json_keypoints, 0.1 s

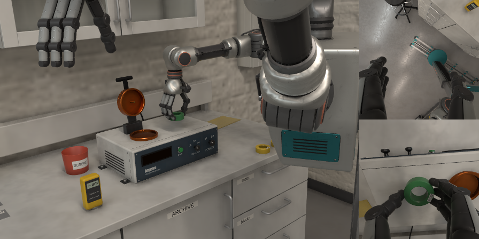R 600 -394 200, 2 0 -100, 48 88 1, 55, tips 0 -37 145, 23 29 147, 0 36 147, -23 27 147. L 383 453 567, 0 0 -100, 0 -100 0, 126, tips 0 76 145, 23 -74 147, 0 -74 147, -23 -74 147. Base. Camera -13 994 639, 38 -88 -29, -92 -38 -5
{"right": {"points": [597.4, -394.2, 319.6, 582.1, -426.7, 199.1, 618.0, -360.5, 200.2], "thumb": [0.0, -37.3, 144.8], "index": [23.0, 28.7, 146.5], "middle": [0.0, 35.7, 146.6], "ring": [-23.0, 26.8, 146.6]}, "left": {"points": [382.9, 452.5, 687.3, 382.7, 379.6, 567.2, 382.7, 525.7, 567.4], "thumb": [0.0, 75.7, 144.9], "index": [23.0, -74.1, 146.5], "middle": [0.0, -74.1, 146.5], "ring": [-23.0, -74.1, 146.5]}, "base": [0.0, 0.0, 0.000]}

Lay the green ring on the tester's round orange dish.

{"right": {"points": [621.4, -356.2, 321.4, 609.9, -382.0, 200.9, 638.8, -328.7, 202.0], "thumb": [0.0, -21.3, 141.9], "index": [23.0, 19.0, 144.5], "middle": [0.0, 27.0, 145.5], "ring": [-23.0, 17.1, 144.5]}, "left": {"points": [382.6, 452.8, 687.9, 382.6, 379.7, 567.9, 382.6, 525.8, 567.9]}, "base": [-0.1, 0.0, 0.000]}
